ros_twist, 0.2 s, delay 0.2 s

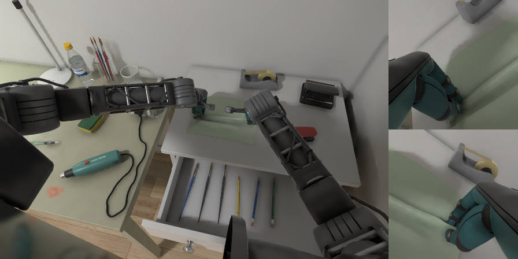R 601 -204 874, 1 1 -100, 100 -6 1, 0, tips 16 42 121, 21 57 124, 4 56 124, -12 54 122. L 607 -24 875, 0 0 -100, -100 7 0, 0, tips 15 -37 125, 21 -50 125, 4 -49 125, -12 -47 122. Base. Camera 70 -158 1523, 57 17 -80, 22 -97 -5

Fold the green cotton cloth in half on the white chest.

right_twist: {linear: {x: 0.001, y: 0.001, z: 0.060}, angular: {x: 0.00, y: 0.00, z: 0.00}}
right_gripper: {position: 0.000}
right_thumb: {thumb_x: 0.000, thumb_y: 0.000, thumb_z: 0.000}
right_index: {index_x: -0.001, index_y: -0.005, index_z: 0.002}
right_middle: {middle_x: 0.000, middle_y: -0.005, middle_z: 0.002}
right_ring: {ring_x: 0.000, ring_y: 0.000, ring_z: 0.000}
left_twist: {linear: {x: 0.002, y: -0.001, z: 0.059}, angular: {x: 0.00, y: 0.00, z: 0.00}}
left_gripper: {position: 0.000}
left_thumb: {thumb_x: 0.000, thumb_y: 0.000, thumb_z: 0.000}
left_index: {index_x: 0.000, index_y: 0.000, index_z: 0.000}
left_middle: {middle_x: 0.000, middle_y: 0.000, middle_z: 0.000}
left_ring: {ring_x: 0.000, ring_y: 0.000, ring_z: 0.000}
cmd_vel: {linear: {x: 0.000, y: 0.000}, angular: {z: 0.00}}
